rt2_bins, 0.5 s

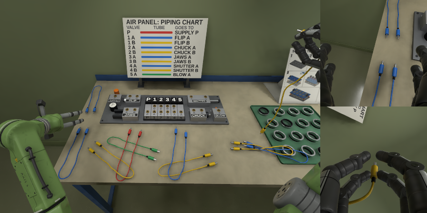R 547 -398 461, 95 32 3, -14 32 94, 7, tips 18 -12 147, 18 11 147, -18 12 146, -18 -12 146. L 540 419 121, 75 15 -64, 20 -98 0, 126, tips 18 74 147, 18 -74 147, -18 -74 147, -18 74 147. Base. Head 0 46. Camera 113 -1 637, 70 0 -72, 0 -100 0

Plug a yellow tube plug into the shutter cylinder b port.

0 169 138 125 126 130 118 241 128 128 128 128 128 128 128 128 128 128 128 128 128 128 128 128 128 128 0 128 128 128 128 128 128 128 128 128 128 128 128 128 128 128 128 128
